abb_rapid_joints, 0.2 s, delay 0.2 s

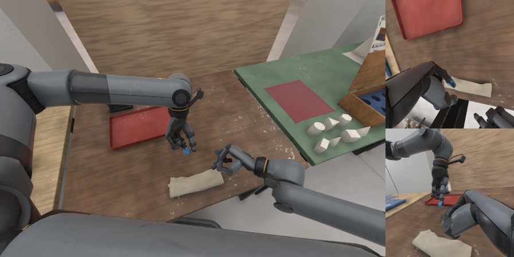R joints 4 80 -57 141 41 1 52, 333 -46 131, -21 77 -60, 87 42 24, 0, tips 35 45 86, 23 37 119, 6 44 75, -13 40 67. L joints 72 57 -77 121 107 -87 137, 375 46 148, -61 -52 -60, -11 -70 71, 12, tips 17 -27 123, 25 -66 125, 6 -44 75, -13 -40 66. Torso joints 707. Base. Head 6 54. Camera 122 7 632, 58 6 -81, 10 -100 0
T_ROB_R: MoveAbsJ [3.8,79.7,-56.5,140.9,41.3,1.2,52.3], vmax, fine, tool0;
T_ROB_R: g_MoveTo 0.0;
T_ROB_R: Set_thumb [34.9,45.3,85.9];
T_ROB_R: Set_index [22.6,36.9,119.4];
T_ROB_R: Set_middle [5.6,44.0,75.1];
T_ROB_R: Set_ring [-13.1,40.3,66.7];
T_ROB_L: MoveAbsJ [72.4,56.5,-77.4,121.0,106.5,-86.5,137.0], vmax, fine, tool0;
T_ROB_L: g_MoveTo 11.9;
T_ROB_L: Set_thumb [17.3,-26.7,123.4];
T_ROB_L: Set_index [25.3,-66.3,125.0];
T_ROB_L: Set_middle [5.6,-43.9,75.0];
T_ROB_L: Set_ring [-13.1,-40.3,66.4];
Set_torso [707.4];
Set_base [0.0,0.0,0.0];
Set_head [5.6,54.5];

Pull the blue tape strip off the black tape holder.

T_ROB_R: MoveAbsJ [26.7,82.8,-78.1,137.2,46.1,12.2,65.8], vmax, fine, tool0;
T_ROB_R: Set_thumb [24.9,44.3,81.9];
T_ROB_R: Set_index [23.2,44.6,123.1];
T_ROB_R: Set_middle [5.6,43.7,75.6];
T_ROB_R: Set_ring [-13.1,40.3,66.6];
T_ROB_L: MoveAbsJ [72.4,56.6,-77.4,121.0,106.6,-86.5,136.9], vmax, fine, tool0;
T_ROB_L: g_MoveTo 11.4;
T_ROB_L: Set_thumb [17.0,-25.9,123.4];
T_ROB_L: Set_index [25.2,-66.4,125.0];
T_ROB_L: Set_middle [5.6,-43.9,75.1];
T_ROB_L: Set_ring [-13.3,-40.3,66.6];
Set_base [0.1,0.0,0.0];
